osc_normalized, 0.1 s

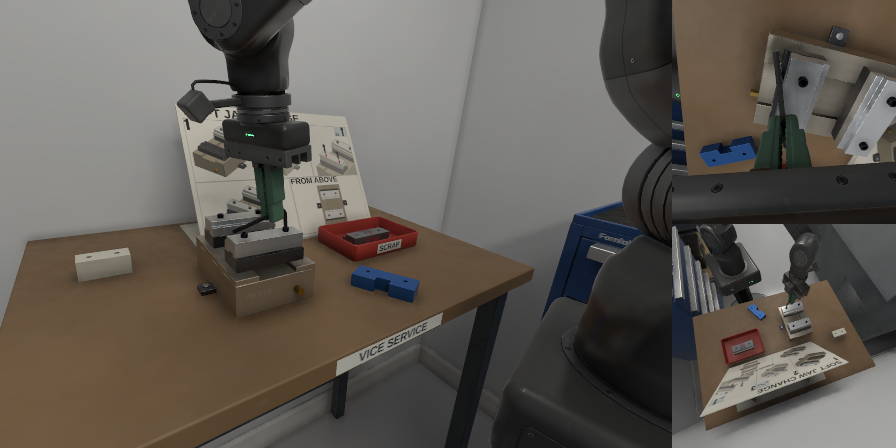R 488 144 134, 2 -14 -99, 99 12 0, 4. Camera 133 419 265, 62 -72 -31, -74 -67 7

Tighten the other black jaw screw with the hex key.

[0.003, -0.004, 0.017, 0.034, 0.003, -0.006, 1.00]
